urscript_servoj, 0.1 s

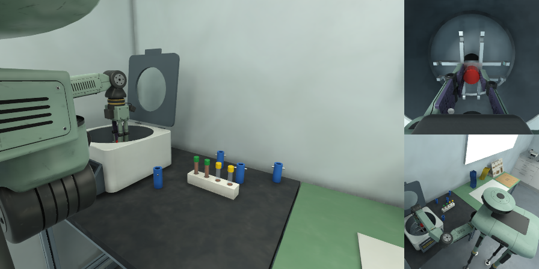R joints -81 104 80 92 76 99 -3, 669 291 125, 0 0 -100, 17 98 0, 32. Torso joints 616. Base. Camera 68 -323 385, 89 36 -27, 38 -92 2
servoj([-1.4083, 1.8121, 1.4031, 1.5984, 1.3236, 1.7278, -0.0540])
rq_move(187)
set_torso([0.616])
set_base([0.000, 0.000, 0.0000])

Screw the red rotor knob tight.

servoj([-1.4071, 1.8184, 1.4079, 1.5986, 1.3173, 1.7227, -0.0528])
rq_move(254)
set_base([0.000, 0.000, -0.0002])
